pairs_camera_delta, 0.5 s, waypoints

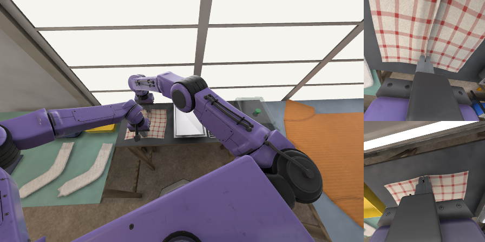R -208 -70 759, 0 54 84, 100 -2 2, 3. L -206 71 668, 0 54 84, 100 -2 2, 2. Camera 614, 0 -54 -84

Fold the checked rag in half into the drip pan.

R: position x=+0 y=-14 z=-21 rotation rx=-0.5 ry=+0.1 rz=-0.6 grip=+1 | L: position x=+0 y=-14 z=-21 rotation rx=-0.2 ry=+0.0 rz=-0.1 grip=+1
